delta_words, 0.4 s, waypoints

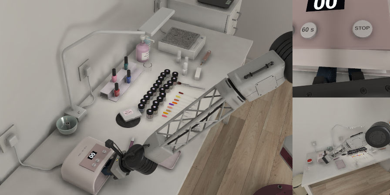R -136 1076 782, -75 62 24, 30 0 95, 22. Camera 1107, 1 66 75, 100 -2 0

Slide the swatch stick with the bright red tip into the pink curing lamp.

R right 82 up 32 away 17 ccw 10
